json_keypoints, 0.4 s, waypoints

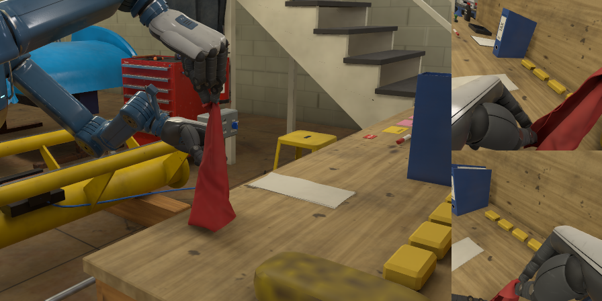R 757 -373 1180, 17 23 -96, 87 -49 4, 0, tips 22 55 178, 24 74 179, 9 64 89, -14 61 79, -31 60 72. L 775 -304 982, 28 -78 -57, -94 -34 1, 0, tips 20 -58 178, 24 -76 179, 9 -64 89, -15 -61 79, -31 -60 72. Camera 681 -1382 1345, 10 96 -28, 99 -11 -1
{"right": {"points": [736.8, -400.3, 1295.1, 748.3, -368.3, 1179.6, 765.7, -378.1, 1180.3], "thumb": [22.3, 54.7, 177.7], "index": [23.6, 74.4, 178.7], "middle": [9.2, 64.3, 89.0], "ring": [-14.2, 61.2, 79.5], "little": [-31.2, 59.8, 72.1]}, "left": {"points": [741.7, -211.2, 1049.8, 765.7, -307.7, 982.0, 784.5, -300.9, 981.8], "thumb": [20.4, -57.7, 178.1], "index": [23.7, -75.8, 179.2], "middle": [9.2, -63.7, 89.1], "ring": [-14.6, -60.8, 79.2], "little": [-31.4, -59.6, 72.0]}}

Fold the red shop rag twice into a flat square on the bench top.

{"right": {"points": [735.9, -399.7, 1294.7, 748.4, -367.4, 1179.3, 765.7, -377.5, 1180.1], "thumb": [22.4, 68.0, 173.8], "index": [25.7, 62.0, 174.4], "middle": [9.2, 64.4, 89.0], "ring": [-14.4, 61.6, 79.1], "little": [-30.2, 58.9, 72.5]}, "left": {"points": [741.4, -211.8, 1049.3, 765.4, -308.3, 981.4, 784.2, -301.5, 981.3], "thumb": [22.9, -81.6, 169.3], "index": [26.6, -53.7, 170.7], "middle": [9.2, -63.6, 89.5], "ring": [-14.8, -60.6, 79.5], "little": [-30.7, -59.3, 72.8]}}
